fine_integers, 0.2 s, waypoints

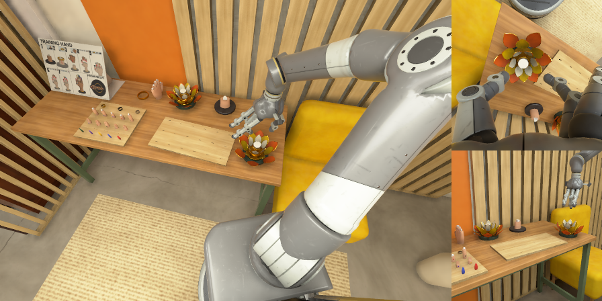R 531 -101 221, -1 7 -100, -2 100 7, 70, tips 0 -48 176, 30 125 157, 0 45 178, -30 122 159. Base. Head -10 56. Camera 10 145 881, 55 -10 -83, -17 -98 0
53073,-10085,22120,324,-31342,-1065,6950,0,-4760,17605,3035,12462,15709,0,4520,17814,-3034,12234,15914,0,0,0,-1746,9758

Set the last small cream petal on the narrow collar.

52571,-10026,22426,5351,-30836,-745,7024,0,-4799,17608,3034,12391,15745,0,4598,17798,-3034,12492,15667,5,-3,-2,-1767,9759
